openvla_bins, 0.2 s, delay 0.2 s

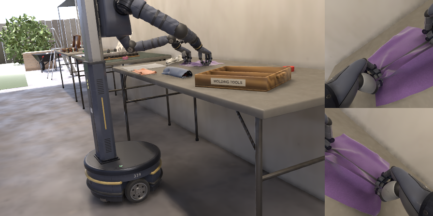R 296 -310 2206, 9 95 31, 84 -24 49, 2, tips 16 42 122, 21 58 124, 4 59 124, -12 57 122, -28 59 110. L 190 -344 2372, 15 96 23, -84 24 -48, 1, tips 16 -43 121, 21 -58 124, 4 -59 124, -13 -57 122, -27 -59 109. Base. Camera 1086, -8 -97 -25

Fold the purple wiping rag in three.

128 128 128 128 128 128 0 128 128 128 128 127 128 128 128 128 128 128 128 128 128 128 128 128 128 128 128 128 0 128 128 128 127 129 128 128 128 128 128 128 128 128 128 128 128 128 128
